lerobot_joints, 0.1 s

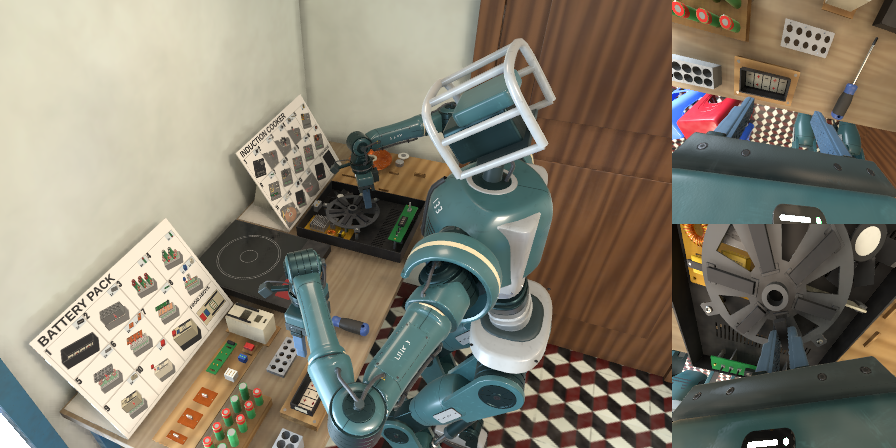R joints 75 60 -83 103 -92 91 12, 419 -291 872, -14 2 -99, 51 -86 -9, 13. L joints 61 81 -52 134 -87 99 52, 312 313 970, 0 -1 -100, 1 -100 1, 80. Torso joints 372. Base. Camera -57 912 1856, 34 -69 -64, -91 -41 -4
{"right_j1.pos": 75.0, "right_j2.pos": 59.9, "right_j3.pos": -83.4, "right_j4.pos": 103.4, "right_j5.pos": -92.2, "right_j6.pos": 90.6, "right_j7.pos": 12.3, "right_grip.pos": 12, "left_j1.pos": 61.0, "left_j2.pos": 80.8, "left_j3.pos": -52.1, "left_j4.pos": 133.6, "left_j5.pos": -86.7, "left_j6.pos": 99.4, "left_j7.pos": 52.0, "left_grip.pos": 73, "t1.pos": 372.1, "forward.pos": 0.0, "left.pos": 0.0, "turn_left.pos": 0.0}

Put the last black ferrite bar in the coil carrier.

{"right_j1.pos": 74.4, "right_j2.pos": 59.7, "right_j3.pos": -83.6, "right_j4.pos": 103.4, "right_j5.pos": -92.7, "right_j6.pos": 89.8, "right_j7.pos": 12.4, "right_grip.pos": 0, "left_j1.pos": 60.9, "left_j2.pos": 80.9, "left_j3.pos": -52.1, "left_j4.pos": 133.6, "left_j5.pos": -86.6, "left_j6.pos": 99.4, "left_j7.pos": 51.9, "left_grip.pos": 73, "t1.pos": 372.2, "forward.pos": 0.0, "left.pos": 0.0, "turn_left.pos": 0.0}
